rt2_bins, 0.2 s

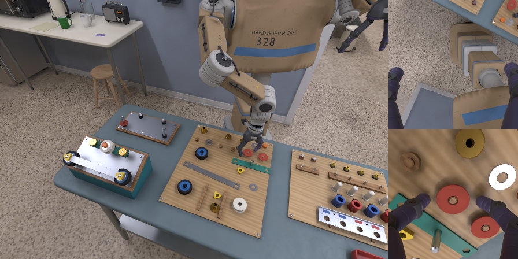R 348 -136 906, 0 0 -100, -25 97 0, 58, tips 0 -38 146, 0 37 146. L 282 202 1341, 0 0 -100, 0 -100 0, 126, tips 0 75 146, 0 -74 147. Base. Camera 915 -449 1653, -70 8 -71, 11 99 0

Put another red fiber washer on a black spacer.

0 128 128 127 128 128 128 137 128 128 128 128 128 128 128 128 128 128 128 128 0 128 128 128 128 128 128 128 128 128
